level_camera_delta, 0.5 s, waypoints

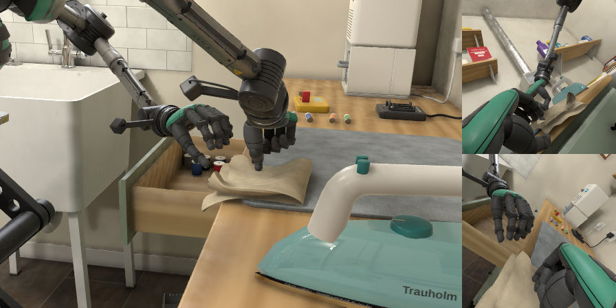R 57 277 804, 5 97 22, 18 -22 96, 0, tips 21 44 80, 17 48 125, 6 44 74, -10 40 67, -22 39 60. L -32 278 871, 51 53 -68, -31 85 43, 31, tips 15 -24 124, 21 -70 125, 4 -70 125, -13 -71 121, -28 -73 109. Camera 471, 1 31 95, 100 -3 0

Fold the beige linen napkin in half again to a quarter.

R494501496500500500500t500500500i500498500m500500500r500500501l500500500 L500500500500500500501t500500500i500500499m500500500r500500500
